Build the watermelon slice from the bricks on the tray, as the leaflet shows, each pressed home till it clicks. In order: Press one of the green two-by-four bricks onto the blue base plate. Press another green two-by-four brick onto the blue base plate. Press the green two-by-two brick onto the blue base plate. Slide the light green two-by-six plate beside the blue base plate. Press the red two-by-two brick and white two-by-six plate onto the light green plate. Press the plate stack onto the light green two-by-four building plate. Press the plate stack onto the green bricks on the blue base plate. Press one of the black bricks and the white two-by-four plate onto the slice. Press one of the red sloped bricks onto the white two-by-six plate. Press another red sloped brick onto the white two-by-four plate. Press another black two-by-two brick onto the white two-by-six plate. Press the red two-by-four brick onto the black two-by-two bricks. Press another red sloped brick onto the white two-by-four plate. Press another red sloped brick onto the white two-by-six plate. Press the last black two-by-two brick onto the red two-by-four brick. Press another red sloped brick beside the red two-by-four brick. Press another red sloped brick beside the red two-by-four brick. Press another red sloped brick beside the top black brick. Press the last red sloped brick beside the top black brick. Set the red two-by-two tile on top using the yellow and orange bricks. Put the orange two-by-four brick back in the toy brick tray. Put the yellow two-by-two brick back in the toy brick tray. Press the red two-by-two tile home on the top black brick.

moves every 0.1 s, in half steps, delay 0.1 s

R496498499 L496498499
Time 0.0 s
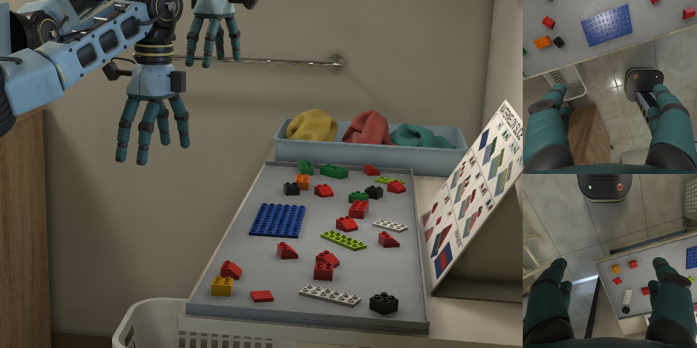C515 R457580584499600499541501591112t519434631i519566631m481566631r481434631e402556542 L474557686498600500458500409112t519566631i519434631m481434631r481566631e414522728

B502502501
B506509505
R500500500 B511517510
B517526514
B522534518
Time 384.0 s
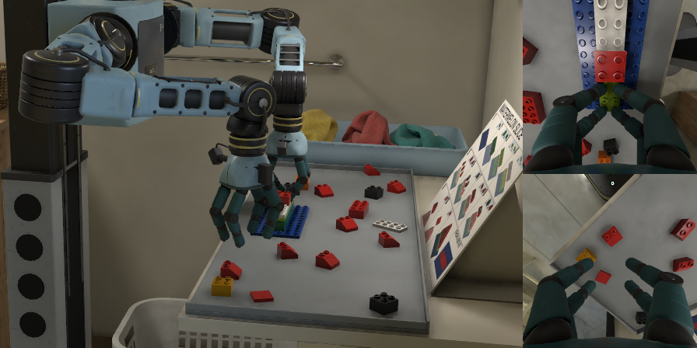C515 R494615588500600500574500568042t518470631i519529631m481530631r481471631e426553555 L514626686500600503401500515007t519512631i519488631m481488631r481510629e507552758

L500530502r500505504
L500532502
Lr500506504
Lt499500500r500507505
hold
Li500501500r500508505
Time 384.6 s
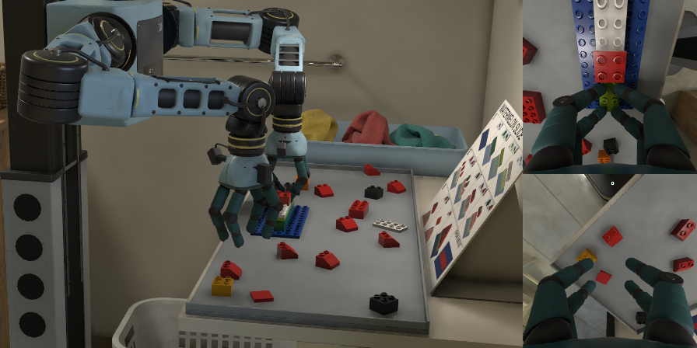C515 R494615588500600500574500568042t518470631i519529631m481530631r481471631e426553555 L513627686501600504401500515008t519512631i519488631m481488631r481509629e508552758

Lm500502501r500508506
Lr500509506
hold
Lm500503500r500510506
Lr500511506
hold
L500528502t500502500i500499500m500501500r500514506
L500522502i500498500r500515506
L500512502t500503500m500500499r500516506
L500504502t500501500r500517507
L500494502r500518507
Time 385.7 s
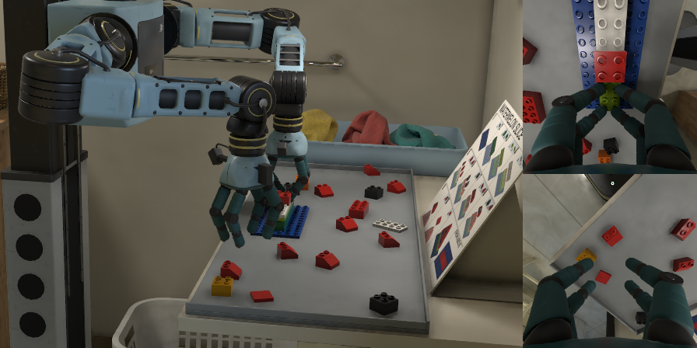C515 R494615588500600500574500568042t518470631i519529631m481530631r481471631e426553555 L514626686500600504401500516011t518514631i519487631m481488631r481510630e508552758

L498486502m500499500r500518506
L496478503r500517504
L496470503r500500499
L496466501m500499500r500491496
L498462498r500488495
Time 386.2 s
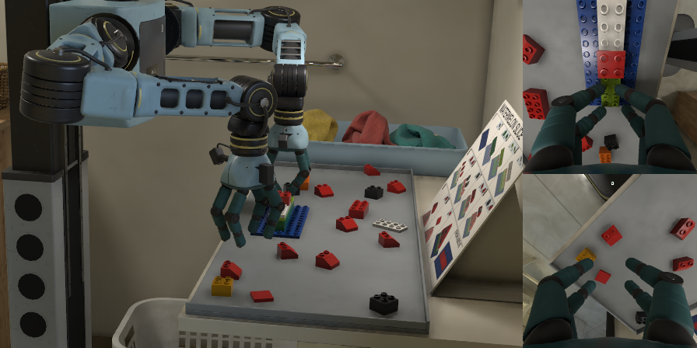C515 R494615588500600500574500568042t518470631i519529631m481530631r481471631e426553555 L514622686500600502401500515012t518514631i519486631m481487631r481524635e507551759

L498462488
L495472474
L491484461
L491494451
L491498447
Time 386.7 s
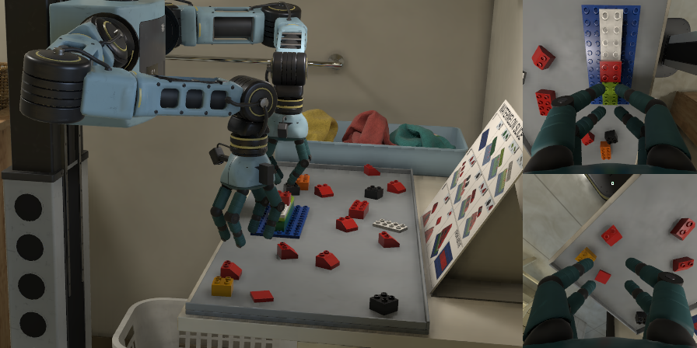C515 R494615588500600500574500568042t518470631i519529631m481530631r481471631e426553555 L513616681500600502401500516012t518514631i519486631m481487631r481514631e508548757

L491500445
L489500445
L489500445
L489500447
L489500447e501498445
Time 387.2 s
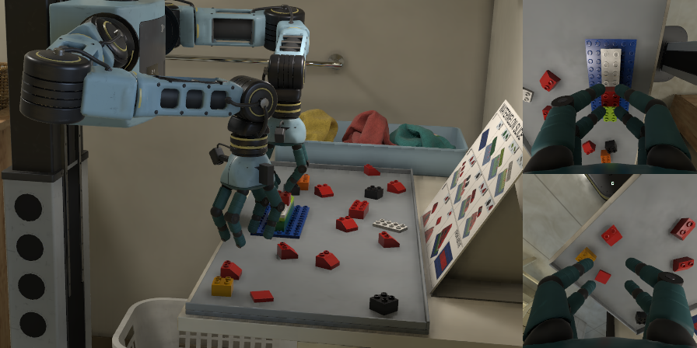C515 R494615588500600500574500568042t518470631i519529631m481530631r481471631e426553555 L511617670500600502401499515012t518514631i519486631m481487631r481514631e510549745

L490506455
L494520467
L495530480
L497534492
L496526499
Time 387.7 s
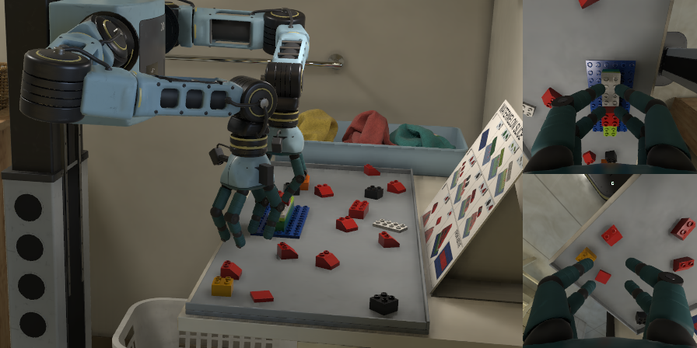C515 R494615588500600500574500568042t518470631i519529631m481530631r481471631e426552555 L510620661500600502401500515012t518514631i519486631m481487631r481514631e510550736

hold
L498506502
L498502502
hold
hold
Li500501500
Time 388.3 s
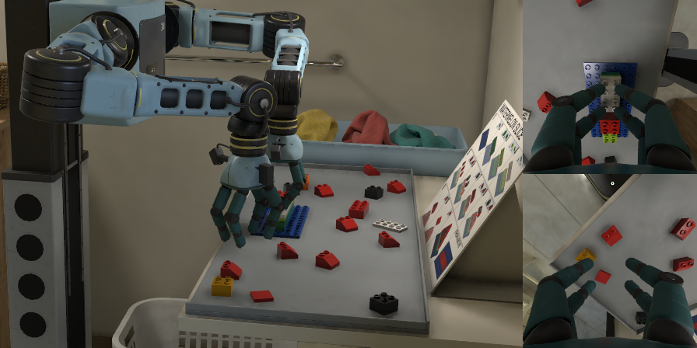C515 R494615588500600500574500568042t518470631i519529631m481530631r481471631e426552555 L510623661500600502401500515012t518514631i519486631m481487631r481514631e510552735

L498500502t500495498i500508497m500507497r500493497
L498502502t500498500i500502500m500502500r500497500
L498506502t500494498i500510496m500509497r500491497
L498508502t500490496i500516492m500515493r500484493
L498510502t500498499i500503499m500502499r500498499
L498512502t500503502i500494503m500495503r500505503
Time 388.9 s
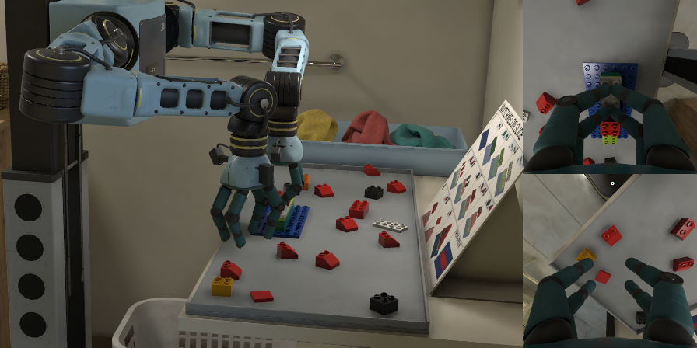C515 R494615588500600500574500568042t518470631i519529631m481530631r481471631e426552555 L510624661500600502401500515000t518508629i519496628m481494628r481506629e509552735

L498512502i500493503r500505503
L498514502t500504502m500496502r500504502
L498518502t501505502i500494502m500497501
L498522502t501506502i500494502r500504501
L498524502t501506503m500496502r500505502
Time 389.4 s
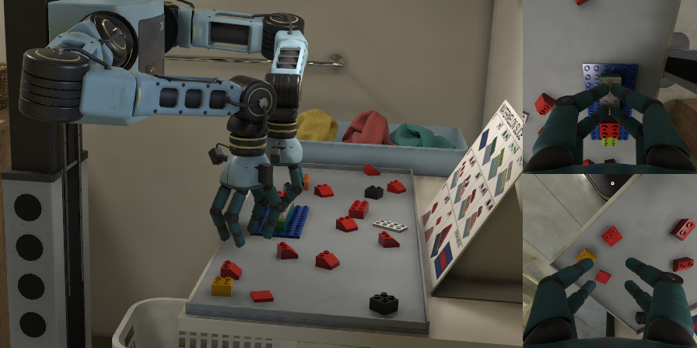C515 R494615588500600500574500568042t518470631i519529631m481530631r481471631e426552555 L510624661500600502401500515002t519509630i519491630m481491630r481508630e509553735

L499526504i500494502
L498528502t500506503m500495503r500506503
L498530502i500494503m500494503r500507503
L498532502t500507503i500494503
Lr500508503
Lt500508503i500493503m500493503r500509504
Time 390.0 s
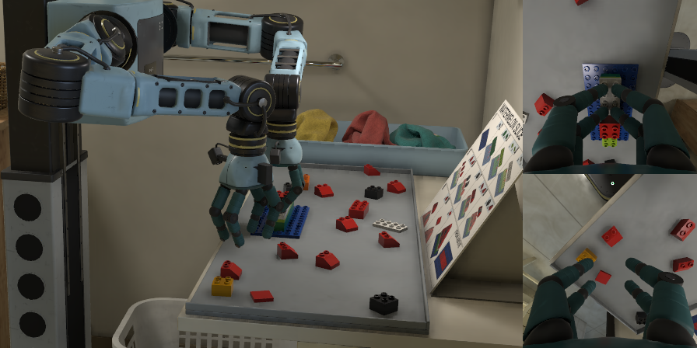C515 R494615588500600500574500568042t518470631i519529631m481530631r481471631e426553555 L510625661501600501401500515003t519509630i519490630m481491630r481508629e509553734

Lm500493504r500510504
Lt500509504m500492504
Li500492503r500511504
Lm500491505r500512505
L499534504t500510504m500490505
Li500492504r500513505
L499534504t500510504i500499501m500489504
Lt500511504i500504499m500488504r500514505
L499530504t500514504i500503498m500485504r500516505
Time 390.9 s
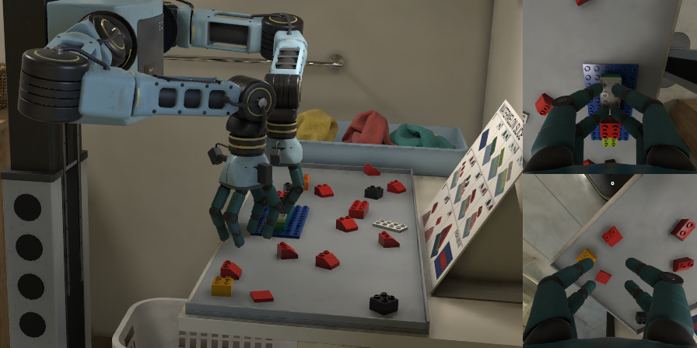C515 R494615588500600500574500568042t518470631i519529631m481530631r481471631e426553555 L510624661501600502401500515011t519510631i519483634m481492630r481509630e509553734

L499522504i500502498m500484504r500517505
L499514504t500515504m500483504r500518505
L497506504t500515503m500492501r500519504
L495496505t500514503m500505498r500518504
L491486505m500509498r500517504
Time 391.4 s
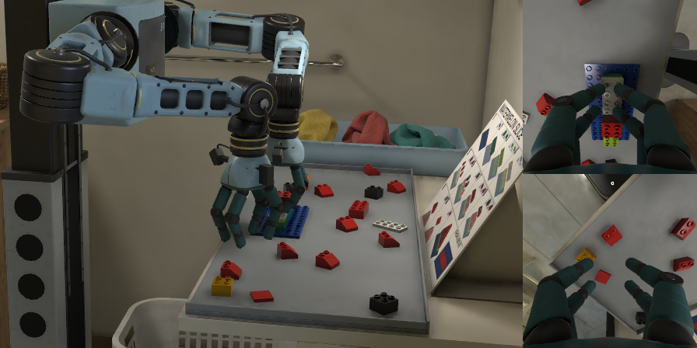C515 R494616588500600500574500568042t518470631i519529631m481530631r481471631e426553555 L511624661500600502401500515012t519514631i519486631m481477634r481513631e509553735

L494472503t500496499m500508498r500498500
L496468503t500490498r500489498
L499470504t500490498r500487497
L502470512t500494498r500491497
L503474524t500497499
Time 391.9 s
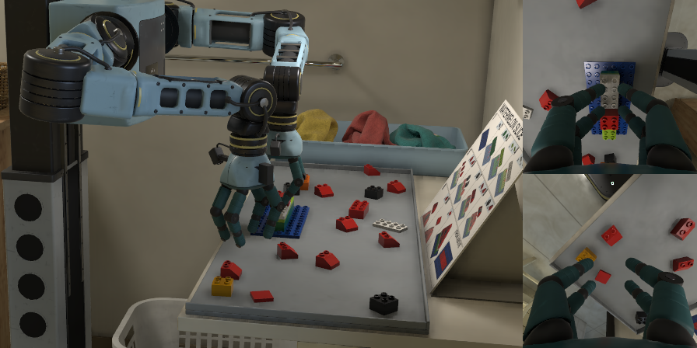C515 R494615588500600500574500568042t518470631i519529631m481530631r481471631e426552555 L510620661500600502401500515014t519516632i519486631m481486631r481518633e510550736

L503484538
L504494548
L507500554
L507504556
L507504556
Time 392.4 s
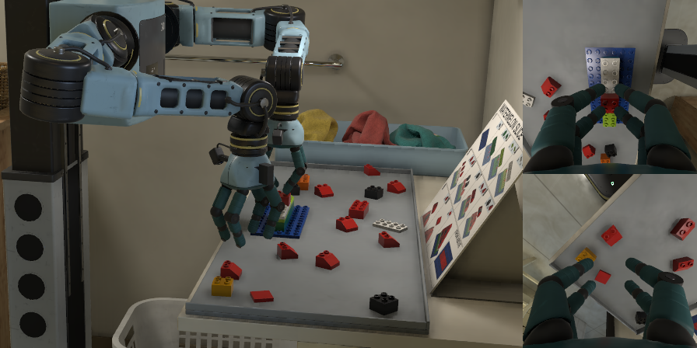C515 R494615588500600500574500568042t518470631i519529631m481530631r481471631e426552555 L511617668500600501401500515011t519514631i519486631m481486631r481514631e510548743

L505504550
L504502542
L502500530
hold
hold
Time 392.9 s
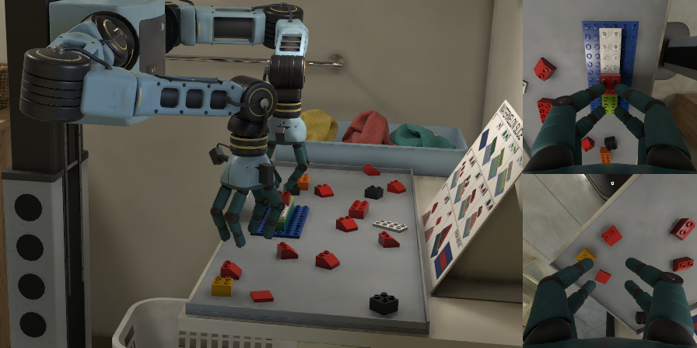C515 R494615588500600500574500568042t518470631i519529631m481530631r481471631e426552555 L512618678500600502401500515011t519514631i519486631m481486631r481514631e509548752

hold
hold
L498502502t500498499i500503499m500504499r500497499
Lt500493497i500510496m500511496r500490496
L500506502t500497499i500504499m500504499r500496499
L500508502t500494498i500510496m500510496r500490496
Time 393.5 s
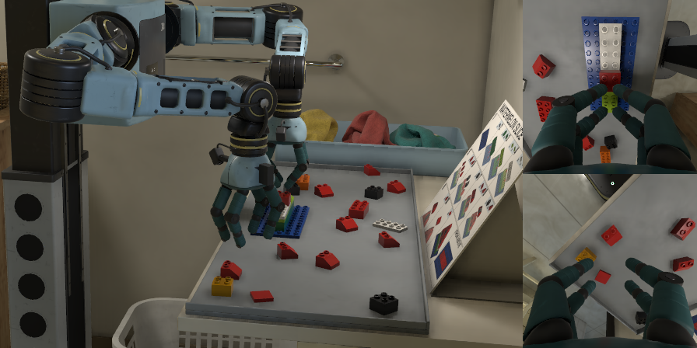C515 R494615588500600500574500568042t518470631i519529631m481530631r481471631e426552555 L512618679500600502401500515003t519510630i519491630m481491630r481510629e509548753

L498510502t500504502i500497502m500497502r500504502
L498512502t500503502i500496502m500496502r500503502
L498512502m500495502r500504502
L498512502
L498516502
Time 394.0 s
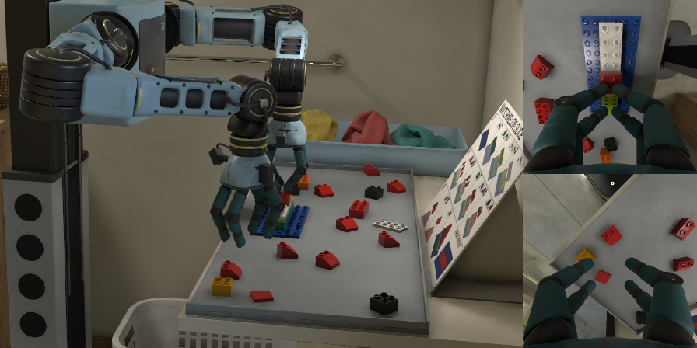C515 R494615588500600500574500568042t518470631i519529631m481530631r481471631e426552555 L512619679500600502401500515004t518511631i519490630m481490631r481511631e509549753

L500520502i500498501
L500524502i500498501
L500526502i500497501
L500528502
L500530502t501502502i500496502
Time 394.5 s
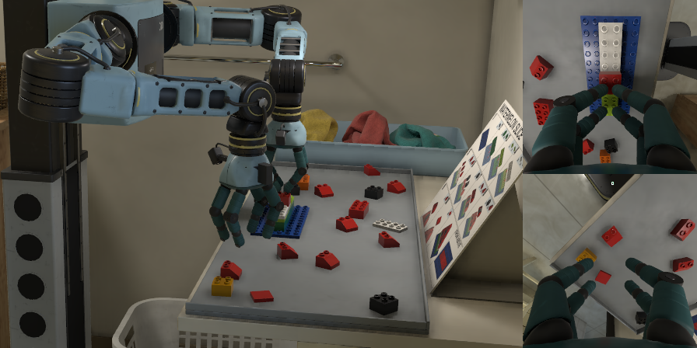C515 R494615588500600500574500568042t518470631i519529631m481530631r481471631e426553555 L512620679500600501401500516004t518510630i519490630m481489631r481511631e509550753

L500532502t501503502i500497502m500501500
Lt501499500i500503499m500506497r500495498
Lt501496499i500508497m500511495r500490496
Lt500494498i500512496m500513494r500487494
Lt501492497i500514494m500514493r500486493
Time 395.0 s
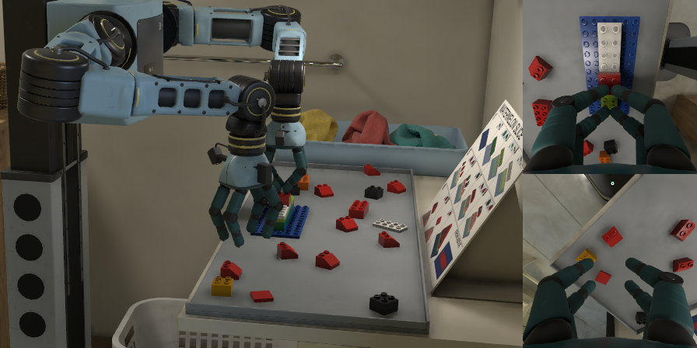C515 R494615588500600500574500568042t518470631i519529631m481530631r481471631e426553555 L512620679500600500401500516000t518508628i519493628m481494629r481507629e509550753

Lt501493498i500513494m500515492r500485492
Li500513493r500485492
Lt501493498i500514492m500516491r500484491
Lt501493499i500515492r500483491
hold
L506520501m500516491
L506514503
L506508503
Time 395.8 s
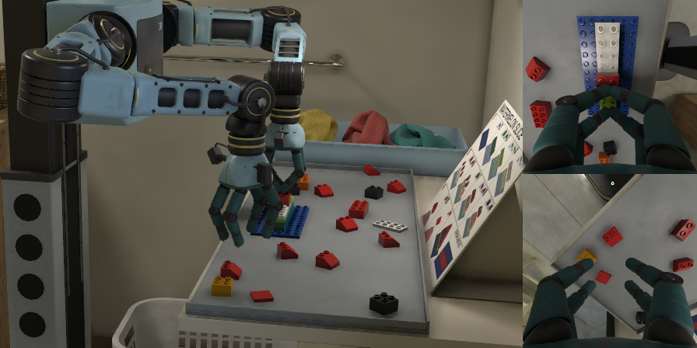C515 R494615588500600500574500568042t518470631i519529631m481530631r481471631e426553555 L512621679500600500401500516000t518506626i519495628m481495628r481506629e509550753

L504504501
L504502501i500513493m500515492r500484492
Lt500493498i500511494m500514493r500486493
Lt500505503i500493503m500493502r500506502
Lt500505503r500506502
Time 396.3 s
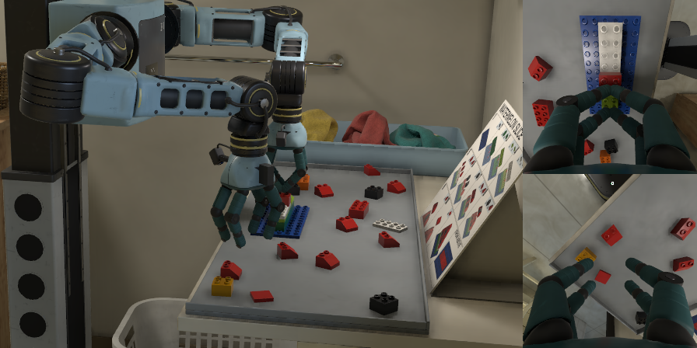C515 R494615588500600500574500568042t518470631i519529631m481530631r481471631e426553555 L512620678500600501401500516000t518507628i519496628m481495629r481506629e509550753

Lm500494502
Lt500505503
L497506504t500512503i500487503m500492501r500508501
L497504504t500527502i500473502m500482500r500518500
Lt500530501i500470501m500483500r500517500
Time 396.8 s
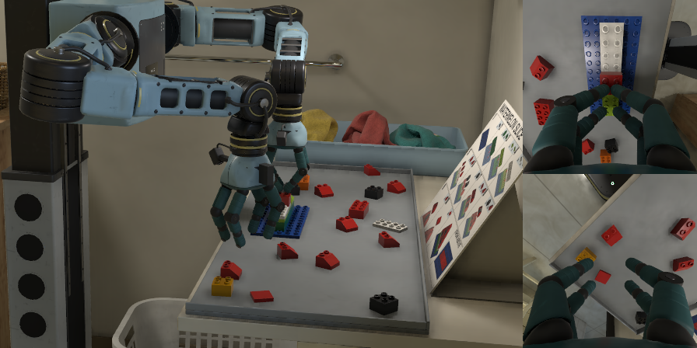C515 R494615588500600500574500568042t518470631i519529631m481530631r481471631e426552555 L513620678500600501401500515005t518510629i519490630m481486631r481514631e509550753

L496502503i500481500
L498494502t500504500i500496500m500494500
L498488500t500495500i500503500
L498486502t500493500i500504500
L498484502t500495500i500503500
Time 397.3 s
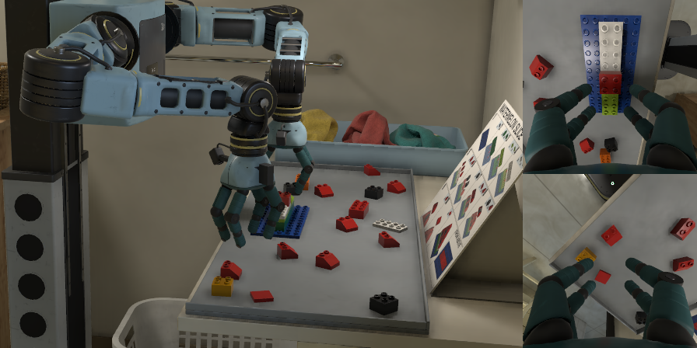C515 R494615588500600500574500568042t518470631i519529631m481530631r481471631e426552555 L513619679500600502401500515048t518532631i519469631m481471631r481529631e509549753

L498484502
L498484502
L500484502
hold
hold
